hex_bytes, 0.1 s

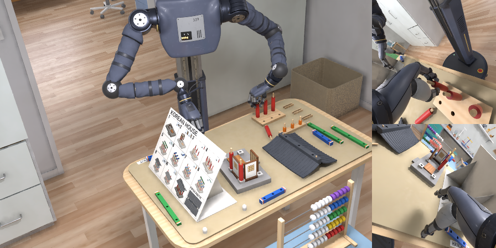R -56 1161 1726, 0 100 0, 44 0 -90, 96, tips 15 -12 123, 21 106 124, 4 106 125, -13 107 122, -28 104 102. L 257 1167 1914, 0 100 0, 100 0 -8, 13, tips 14 -34 124, 24 -61 126, 6 -61 125, -10 -40 63, -21 -39 57. Base. Camera 1263, -5 55 84, 100 9 0

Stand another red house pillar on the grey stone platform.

800800800800800800000800800800800800800800800800800800800800800800800800800800800800FFF8008008008008008008008008008017F47F37FB7FE7F3800800800
